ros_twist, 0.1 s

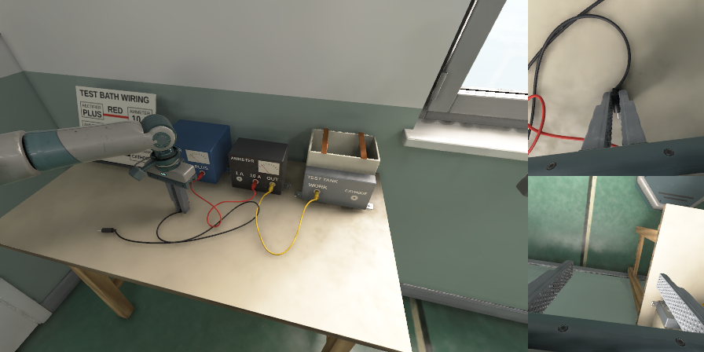R 488 -373 1114, 0 0 -100, 0 100 0, 128. L 563 378 812, 0 0 -100, 16 99 0, 12. Base. Head 14 40. Camera 137 20 1359, 74 18 -65, 23 -97 0

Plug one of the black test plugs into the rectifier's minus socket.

right_twist: {linear: {x: 0.000, y: 0.000, z: 0.000}, angular: {x: 0.00, y: 0.00, z: 0.00}}
right_gripper: {position: 0.128}
left_twist: {linear: {x: 0.002, y: 0.005, z: 0.056}, angular: {x: 0.00, y: 0.00, z: 0.00}}
left_gripper: {position: 0.000}
cmd_vel: {linear: {x: 0.000, y: 0.000}, angular: {z: 0.00}}
head: {pan: 0.00, tilt: 0.00}
